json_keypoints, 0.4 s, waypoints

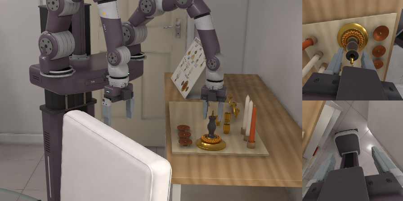R 328 -123 196, 0 0 -100, 0 -100 0, 94. L 448 268 134, 0 0 -100, -90 -44 0, 48. Base. Camera 1423 -1092 751, -66 68 -32, 71 70 2
{"right": {"points": [328.0, -122.6, 316.2, 327.7, -65.7, 196.1, 327.8, -179.7, 196.2]}, "left": {"points": [448.2, 268.5, 254.1, 417.6, 253.4, 134.2, 478.4, 283.4, 134.1]}, "base": [0.0, 0.0, 0.000]}

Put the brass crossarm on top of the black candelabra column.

{"right": {"points": [327.7, -122.5, 316.3, 327.4, -65.5, 196.3, 327.4, -179.5, 196.3]}, "left": {"points": [406.3, 371.7, 260.3, 376.8, 354.3, 140.4, 435.2, 388.9, 140.2]}}
